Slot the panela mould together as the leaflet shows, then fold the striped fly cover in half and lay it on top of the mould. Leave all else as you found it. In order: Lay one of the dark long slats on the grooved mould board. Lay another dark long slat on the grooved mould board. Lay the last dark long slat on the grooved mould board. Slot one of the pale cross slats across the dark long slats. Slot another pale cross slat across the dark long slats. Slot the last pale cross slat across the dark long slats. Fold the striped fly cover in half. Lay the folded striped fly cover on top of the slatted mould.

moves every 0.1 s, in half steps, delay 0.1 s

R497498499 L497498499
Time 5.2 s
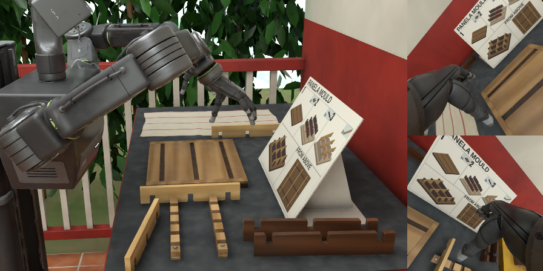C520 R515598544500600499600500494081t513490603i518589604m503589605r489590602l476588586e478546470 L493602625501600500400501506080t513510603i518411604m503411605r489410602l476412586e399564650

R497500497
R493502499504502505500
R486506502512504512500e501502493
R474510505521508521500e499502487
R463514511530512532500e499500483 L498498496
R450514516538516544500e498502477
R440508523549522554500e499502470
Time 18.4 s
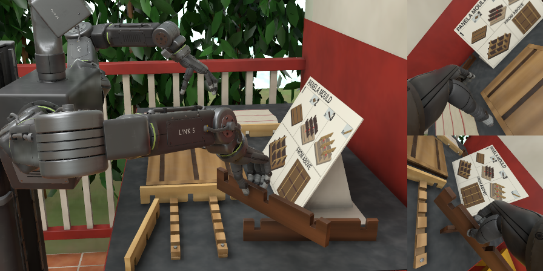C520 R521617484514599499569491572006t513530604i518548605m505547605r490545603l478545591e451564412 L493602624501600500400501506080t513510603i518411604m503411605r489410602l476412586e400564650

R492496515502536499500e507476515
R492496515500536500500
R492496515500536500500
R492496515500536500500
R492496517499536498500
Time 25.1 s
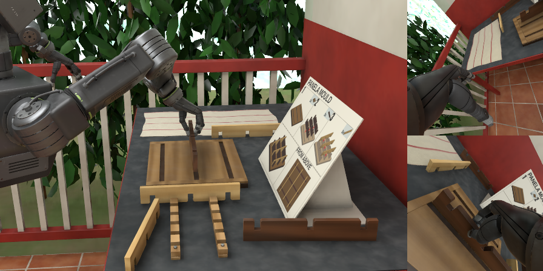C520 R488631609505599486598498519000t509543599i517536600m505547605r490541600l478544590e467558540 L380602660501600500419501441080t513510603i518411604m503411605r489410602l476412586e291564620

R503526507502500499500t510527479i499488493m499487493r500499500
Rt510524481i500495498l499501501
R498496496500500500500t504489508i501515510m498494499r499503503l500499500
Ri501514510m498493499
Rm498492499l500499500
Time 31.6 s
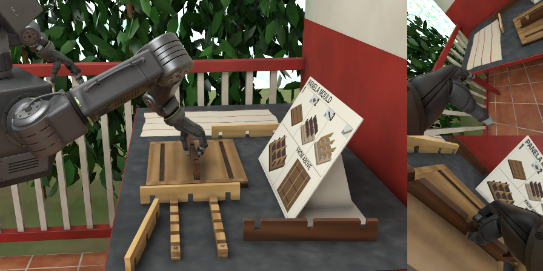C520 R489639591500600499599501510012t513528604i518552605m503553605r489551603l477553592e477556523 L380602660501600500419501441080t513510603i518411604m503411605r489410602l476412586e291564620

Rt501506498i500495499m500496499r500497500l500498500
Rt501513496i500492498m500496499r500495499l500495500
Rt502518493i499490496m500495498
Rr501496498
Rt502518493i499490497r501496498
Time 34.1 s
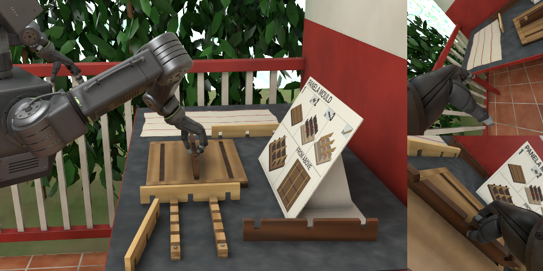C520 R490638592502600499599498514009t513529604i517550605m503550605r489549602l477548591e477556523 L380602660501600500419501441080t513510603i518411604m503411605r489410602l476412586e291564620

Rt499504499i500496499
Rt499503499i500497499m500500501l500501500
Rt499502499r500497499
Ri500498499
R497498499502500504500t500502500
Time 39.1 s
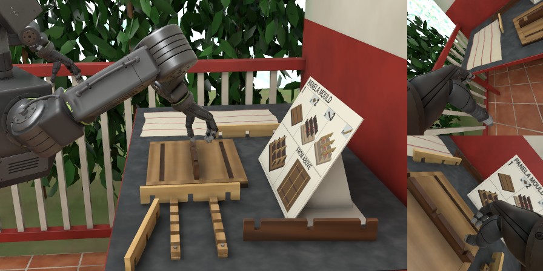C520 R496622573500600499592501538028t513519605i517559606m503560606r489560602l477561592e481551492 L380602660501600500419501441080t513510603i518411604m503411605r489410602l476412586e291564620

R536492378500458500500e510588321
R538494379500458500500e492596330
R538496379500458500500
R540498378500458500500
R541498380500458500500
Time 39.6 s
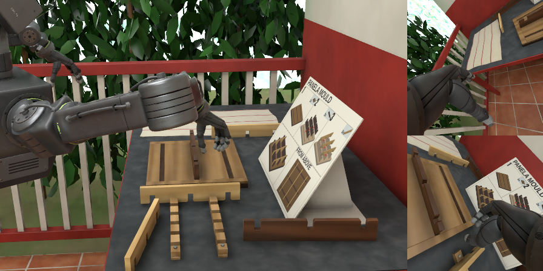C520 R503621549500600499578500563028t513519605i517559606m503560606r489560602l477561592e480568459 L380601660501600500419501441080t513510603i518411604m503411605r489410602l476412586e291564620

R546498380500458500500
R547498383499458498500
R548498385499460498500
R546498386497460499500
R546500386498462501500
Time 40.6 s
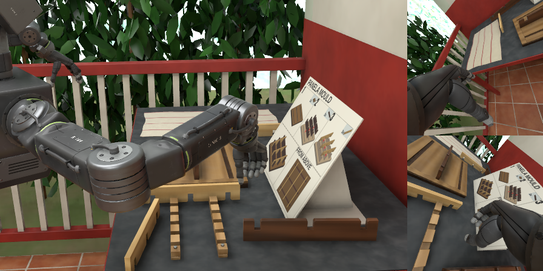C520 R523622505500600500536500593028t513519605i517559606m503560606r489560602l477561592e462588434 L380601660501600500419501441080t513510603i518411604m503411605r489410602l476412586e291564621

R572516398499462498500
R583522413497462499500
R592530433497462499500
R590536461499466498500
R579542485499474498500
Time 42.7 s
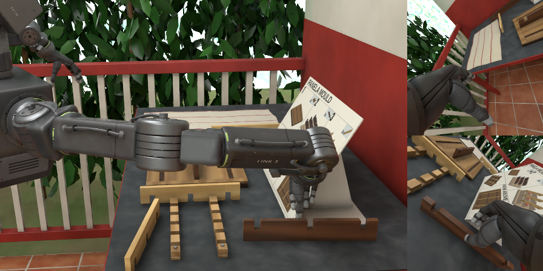C520 R548633489501600499502501600028t513519605i517559606m503560606r489560602l477561592e479581453 L380601660501600500419501441080t513510603i518411604m503411605r489410602l476412586e291564621

R504530500
R505536502
R503538501
R503534501
R501528502
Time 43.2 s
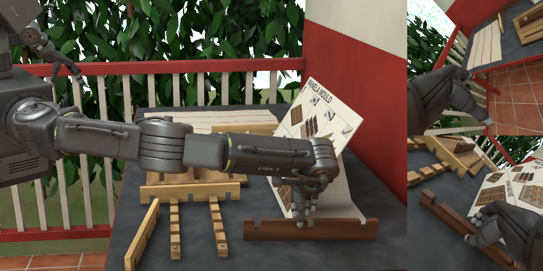C520 R549640489501600499502501600028t513519605i517559606m503560606r489560602l477561592e480583456 L380601660500600500419501441080t513510603i518411604m503411605r489410602l476412586e291564621

R502520499
R500512500
hold
hold
hold
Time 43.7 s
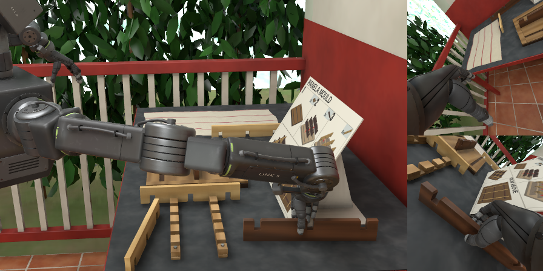C520 R550643489501600499502501600028t513519605i517559606m503560606r489560602l477561592e481584457 L380601660501600500419501441080t513510603i518411604m503411605r489410602l476412586e291564621

Rt500504500i500496500m500496500r500498500l499497500
Rt500506500i500494500m500494500r500492500l499492500
Rt500506500i500494500m500494500r500489500l500492500
Rt500505500i500494500m500494500r501495500
Rt500505500i500494500m500494500r501496500l500496500
Rt500501499i500498499m500498499r500498500
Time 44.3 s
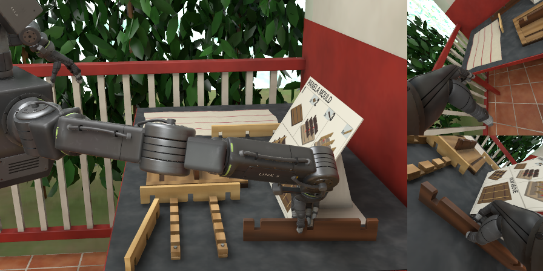C520 R550643489501600499502501600012t513527605i517551606m503551606r490551602l477552592e481584456 L380601660500600500419501441080t513510603i518411604m503411605r489410602l476412586e291564621

Rt500507498i500496499m501497499
Rt501514495i500493497m501496498r500494500l500495500
Rt502520492i500489496m501494497
Rm500493497
Ri499489496
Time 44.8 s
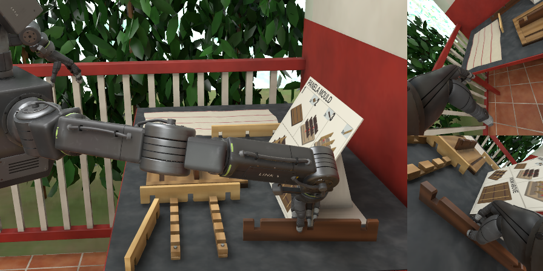C520 R550643489501600499502501600007t514530604i518549605m504549605r490545602l476548592e481584456 L380601660500600500419501441080t513510603i518411604m503411605r489410602l476412586e291564621

Rt501518493
Rl501498500
hold
hold
Rt501516494i500489496m500495498
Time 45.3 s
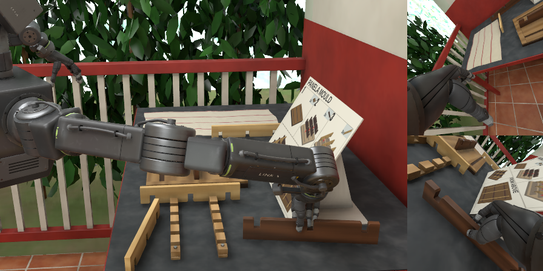C520 R550643489501600499502501600007t514530604i518550605m503549605r490544602l477546592e481584456 L380601660500600500419501441080t513510603i518411604m503411605r489410602l476412586e291564621

Ri500490496
Rt500515495
Rt500514495
Ri499491497m501496498
hold
Rt499513495
R498494501
R497490499
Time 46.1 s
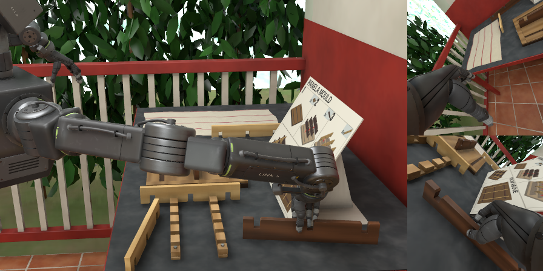C520 R550643489501600499502501600008t514529604i517550605m504549605r490544602l477546592e481584456 L380601660500600500419501441080t513510603i518411604m503411605r489410602l476412586e291564621

R497482497
R494476496t499514495
R489472496
R488470497
R485472496
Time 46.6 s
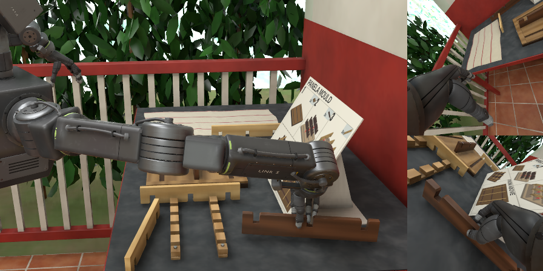C520 R548639489501600499502501600008t514529604i517550605m504549605r490544602l477546592e480583454 L380601660500600500419501441080t513510603i518411604m503411605r489410602l476412586e291564621

R487476495
hold
hold
hold
hold
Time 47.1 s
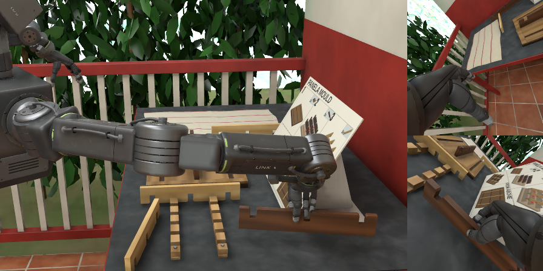C520 R547636488501600499502501600008t514529604i517550605m504549605r490544602l477546592e478582452 L380601660500600500419501441080t513510603i518411604m503411605r489410602l476412586e291564621

R488484499502502499500
R478468499
R461444501502506499500
R446430503503510501500
R428428507503516501500
R417438512501522502500
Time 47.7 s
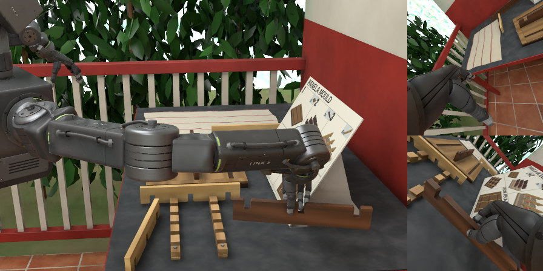C520 R542629489501600500506500600008t514529604i517550605m504549605r490544602l477546592e472582443 L380601660500600500419501441080t513510603i518411604m503411605r489410602l476412586e291564621

R411452528500528500500
R412466543500532500500
R419474558500536500500
R425480570503536501500
R430484577503538501500
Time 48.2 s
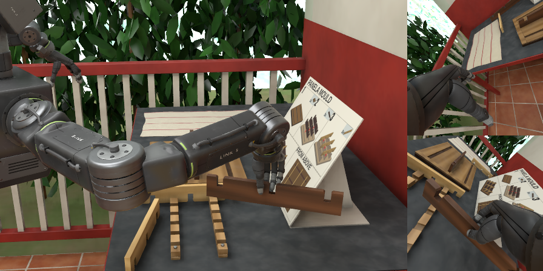C520 R526621496501600499525500597008t514529604i517550605m504549605r490544602l477546592e461588433 L380601660500600500419501441080t513510603i518411604m503411605r489410602l476412586e291564621

R430488581503538501500
R432490582503538501500
R435490583502536499500
R436492585502536499500l501498499
R436496585500536500500
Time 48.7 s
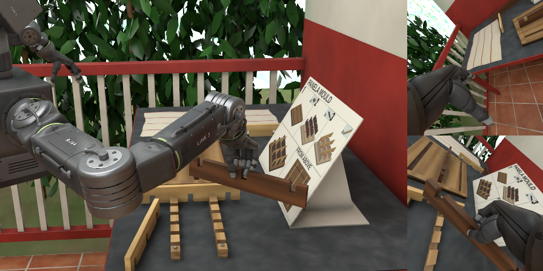C520 R513619512501600499549500587008t514529604i517550605m504549605r490544602l477546592e460588432 L380601660500600500419501441080t513510603i518411604m503411605r489410602l476412586e291564621

R434498586501538502500
R433498588501538502500
R434498590501538502500
R435498592500536500500e561446569
R437496593500536500500
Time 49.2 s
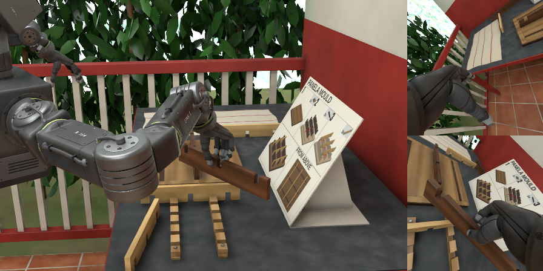C520 R501619529500600499569501572008t514529604i517550605m504549605r490544602l477545592e469582441 L380601660500600501419501441080t513510603i518411604m503411605r489410602l476412586e291564621

R442496593500536500500
R442496593500536500500e561424617
R443498595498534501500e553414630
R444500594498532501500e540402643
R447502595498532501500e522394653
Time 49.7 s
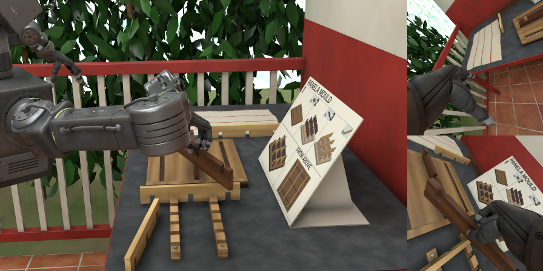C520 R489619548499600497584502554008t514529604i517550605m504549605r490544602l477545592e481567463 L380601660500600501419501441080t513510603i518411604m503411605r489410602l476412586e291564621

R447502595498532501500e504392661
R448500597498530501500e484396666
R449498599500528500500e468402665
R451498598500526500500e451412660
R450500596500524500500e445430651
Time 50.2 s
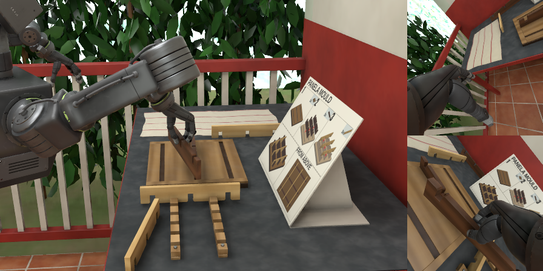C520 R480619567498600496593503536007t514529604i517550605m504549605r490544602l477545592e479547494 L380602660500600500419501441080t513510603i518411604m503411605r489410602l476412586e291563620

R452500595500524500500e436446642
R451504593500522500500e434462634
R451508593502520499500
R452514595502516499500
R455522594502514499500
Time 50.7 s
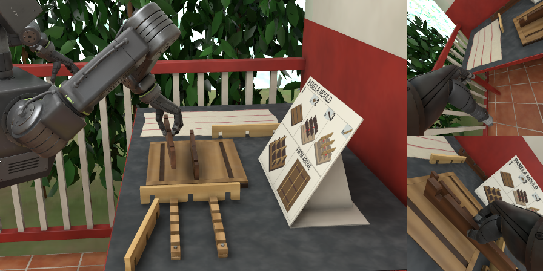C520 R470620586497600496598503521007t514529604i517550605m504549605r490544602l477545592e468540520 L380602660501600500419501441080t513510603i518411604m503411605r489410602l476412586e291564620

R466534580
R478544563502506499500e474536578
R488544541
R495540522
R498526510
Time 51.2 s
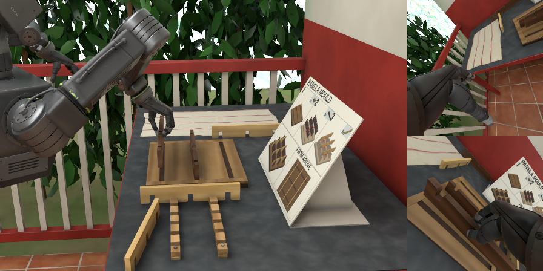C520 R465627601498600496599503515007t514529604i517550605m504549605r490544602l477545592e463546535 L380602660501600500419501441080t513510603i518411604m503411605r489410602l476412586e291564620

Rt499513496r500499499l499499500
R500504500500500500500
hold
hold
Rt499512496i500493498m500497499
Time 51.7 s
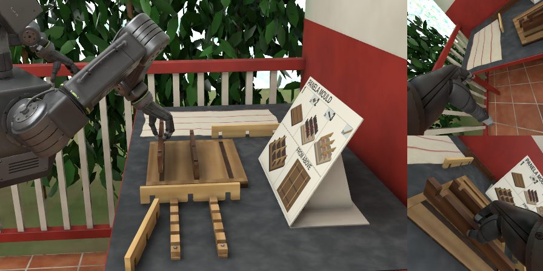C520 R465630602498600496599503515008t513529604i517549605m504549605r490544601l476545592e463547536 L380602660501600500419501441080t513510603i518411604m503411605r489410602l476412586e291564620

Rt498511496l501500499
R500498496t498510497
R500502496t498509497i500494498m500498499l501500500
R501510497501500502500t499508497
R501518497499500503500t499508497i500496498
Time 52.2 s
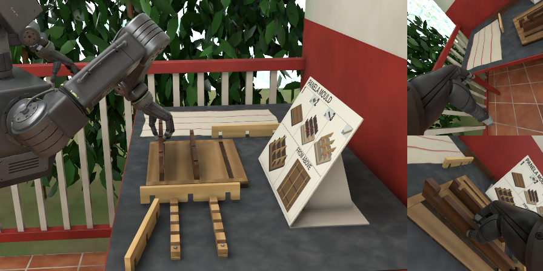C520 R465631602497600496599503515008t513528604i518549605m504549605r490544601l477546592e463547536 L380602660501600500419501441080t513510603i518411604m503411605r489410602l476412586e291564620

R501522497
R501522497499498503500t499510497i500495498
R501518497t500515495i499492498m500496499
R503514497499498503500t501518493i499491497m500495498
R503508497i499490497
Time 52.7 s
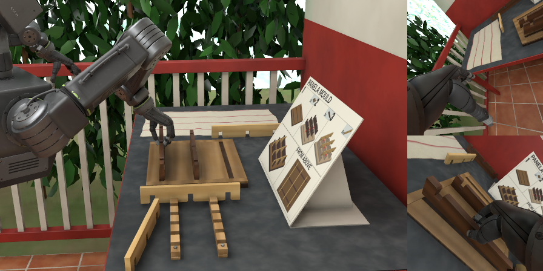C520 R465635602496600495599505516007t513530604i518550605m503549605r489544601l477546592e465550537 L380602660501600500419501441080t513510603i518411604m503411605r489410602l476412586e291564620

R501504497501500502500t500516495r500498500l500498499
Rt499514495
Rt499512496i500492497
Rt499509497i500494498m500498499l501500500
Rt499507498i500495499
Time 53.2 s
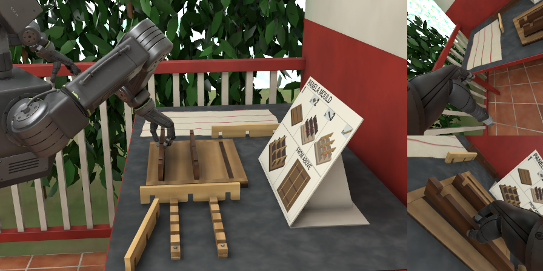C520 R465636602495600496599506516008t513529604i518550606m503549605r489543602l477545591e465551537 L380602660501600500419501441080t513510603i518411604m503411605r489410602l476412586e291564620

Rt499506498i500496499r500501500
Rt499505498l499500500
Rt499504499i499497499m500499500l499501500
R500498496i499497499m500498499
Rt500507498i499495498
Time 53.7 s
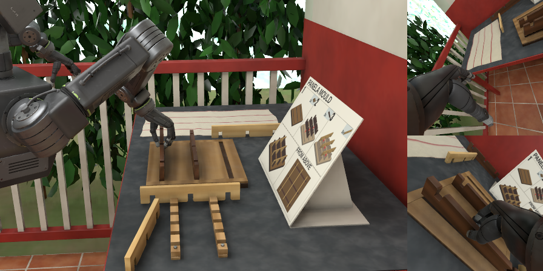C520 R465636602495600496599506516009t513528605i518550606m503549605r489544602l476547592e465551537 L380602660501600500419501441080t513510603i518411604m503411605r489410602l476412586e291564620

R502498495
Rt499507498m500497499r500499500
R500498496t499509497i500494498
Rt500510497
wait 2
R499500498499500498500t500509498
R499504498497500497500
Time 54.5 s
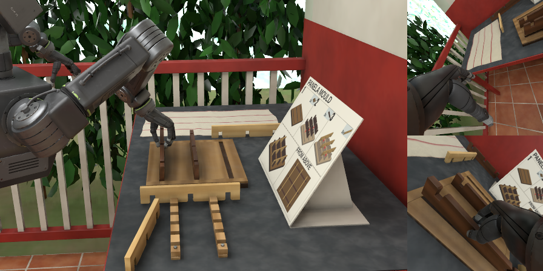C520 R466636601495600496599505516008t513529605i518549605m503549605r489543602l476547592e465551537 L380602660501600500419501441080t513510603i518411604m503411605r489410602l476412586e291564620

R497508499494500496500
R498510501494500496500t499507498i500496499
R498510501494500496500t499505498m500498499
R498508501496500495500t499504498i500497499
R497506499496502495500t499503499e500516513
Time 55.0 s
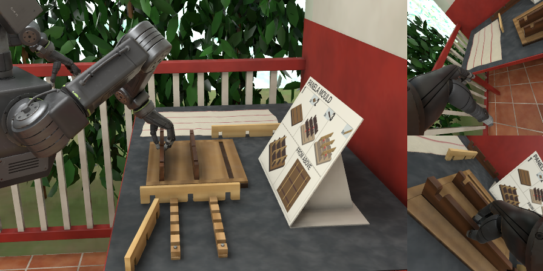C520 R465638602497600492599504516009t513528605i518550606m503549605r489543602l476547592e464552540 L380602660501600500419501441080t513510603i518411604m503411605r489410602l476412586e291564620

R499506498496502495500t499504499
R499506498t500508498i499494499m501497499r500501501e508526507
R499508498497500497500t500511497i499494498
R497506499497500497500e509524505
Rt500507498i500495498m500498499r500499500
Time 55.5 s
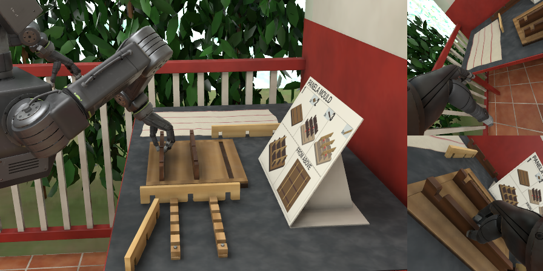C520 R465639602500599489599502515008t513529605i517549606m504549605r489544603l476547592e465555541 L380602660501600500419501441080t513510603i518411604m503411605r489410602l476412586e291564620

Rt500506498i500496499
Rt500505498
Rt500505499i500496499
Rt500507498i500495498
Rt500510497i500494498m500497499
R499498498
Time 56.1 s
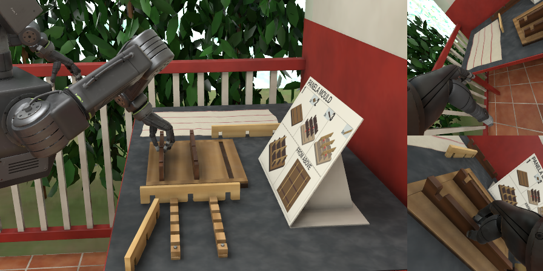C520 R465639602500599488599501515008t513528604i518549605m503549605r489543603l476547592e465557541 L380602660501600500419501441080t513510603i518411604m503411605r489410602l476412586e291564621

hold
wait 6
Rt500506498i499495498m500498499
Rt500502500i500499500m500499500
Rt500499500i500501500m500501500r500501500l500501500
Rt500499500i500502500m500502500r500502500l500502500
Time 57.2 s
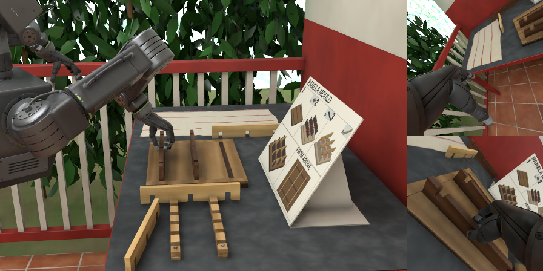C520 R465639602500599488599501515011t513527605i518551606m503550606r489544603l476548592e465557541 L380602660501600500419501441080t513510603i518411604m503411605r489410602l476412586e291564620

Rt500498500i500502500m500502500r500503500l500503500
Rt500498500i500502500m500503500r500503500l500503500
Rt500494500i500506500m500507500r500506500l500507500
Rt500493500i500508500m500508500r500513500l500511500
Rr501510499l500509500
Rr500509499l500506500
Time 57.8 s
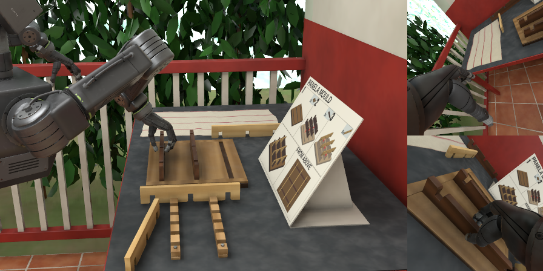C520 R465639602500599488599501515026t513520605i518559606m503559606r489556603l477559592e465557541 L380602660501600500419501441080t513510603i518411604m503411605r489410602l476412586e291564620

hold
hold
hold
Ri500499500
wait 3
R500492496
R498484496
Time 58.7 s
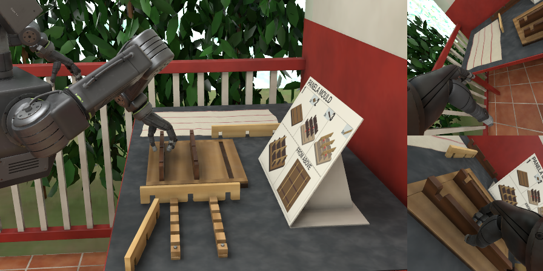C520 R465639602500599488599501515028t513519605i518559606m503559606r489560602l477562592e465557541 L380602660501600500419501441080t513510603i518411604m503411605r489410602l476412586e291564620

R499468498e490476493
R499456498
R499446498e480456490
R499444498
R501458497
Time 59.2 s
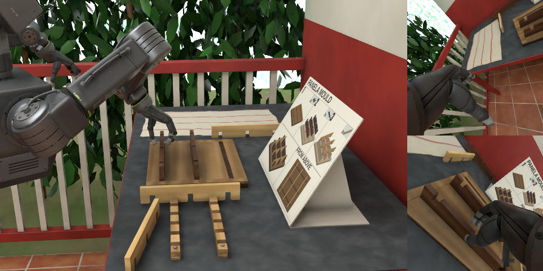C520 R465631602500599488599501515028t513519605i518559606m503559606r489560602l477562592e463550539 L380602660501600500419501441080t513510603i518411604m503411605r489410602l476412586e291564620

hold
R501490497
hold
hold
R500488487504494500500e497478484 L508500498t500497501i500503501m500503500r500503500l500502501
R504476471509488500500 L520502500500498500500t500492501i500509501m500509500r500509500l500506503
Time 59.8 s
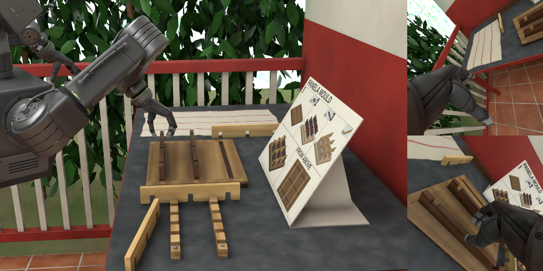C520 R465628602500599488599501515028t513519605i518559606m503559606r489560602l477562592e462548538 L380602660501600500419501441080t513510603i518411604m503411605r489410602l476412586e291564621

R510462451514480502500 L536506501500496500500t500488501i500512501m500512500r500512500l500508504
R514456434519472502500 L548508500t500488500i500512500m500512500r500512500
R519462427517466503500e536460388 L558510502502494499500t500489500i500510500m500512500r500512500l501506503
R523474426511460504500 L561510503502494499500t500489500i500511500m500512500r500512500l501509502
R522486428503458503500 L562510504502494499500t500487500i500511500m500512500r500512500l500510502
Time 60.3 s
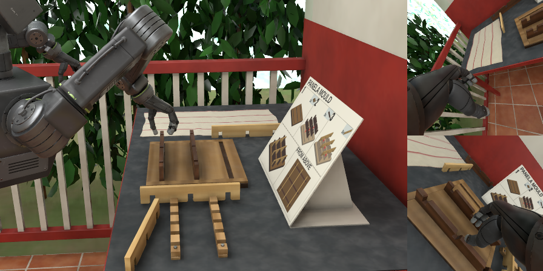C520 R468622592501600498595500530028t513519605i518559606m503559606r489560602l477562592e468540520 L388603661500600500421500439053t513494605i518429606m503428605r490428602l477422591e298568630

R523492430501456502500 L562510506500494500500t500489500i500510500m500510500r500507500l500512500e559562570
R521496431501456502500 L562512506500494500500t501489498i500505499m500503499r500505500l499508499
R520496433501458502500 L558512506500494500500t500501500i500502500m500502500r500502500l499497499e576608568
R515496442500464500500e535526409 L550510503501494497500t500501500i500501500r500503500l500495499e566592553
R512496455500472500500e523522441 L538508502t501486496i500510498m500505499l500502499e552554536
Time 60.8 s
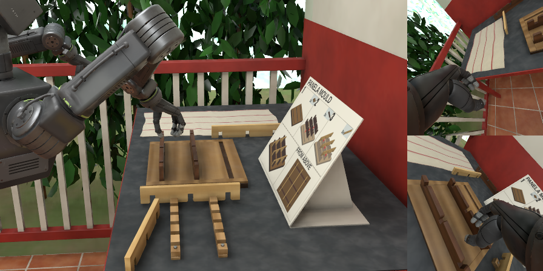C520 R472620579500600500582500557028t513519605i518559606m503559606r489560602l477562592e475541500 L400606663500600500423500436030t513482604i518439605m503438605r490438602l476433593e311584643

R508498465500476500500e526536437 L533504500502496499500t500499500i500501500m500502500l500499499e539520522
R509498467500480500500 L530502499t500492498i500504499m500503499l500503500
R512498464500476500500e523544432 L534502502t499507502i500496501m500499501l500503500e535496519
R516498453501470502500e524554414 L544504504503496501500
R517496446501462502500e524566399 L553508504502494499500e550492523
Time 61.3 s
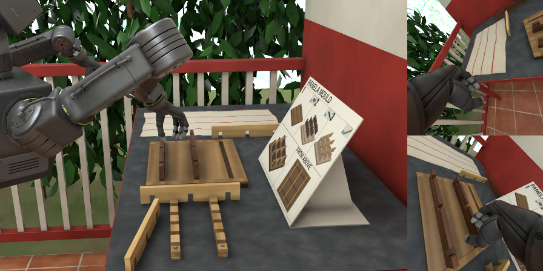C520 R474620571500600500570500571028t513519605i518559606m503559606r489560602l477562592e479548486 L407607664500600500425501434024t513479604i518442605m503441605r490440602l477437592e318586647

R521494440501458502500e516572391 L559512504
R522496437500458500500 L561512503500494500500i500499500
R522496439500458500500e496566401 L559512504500494500500e558492521
R521498442500456500500e490568408 L558510506500494500500
R520498444500456500500 L558510506502494499500e555484514
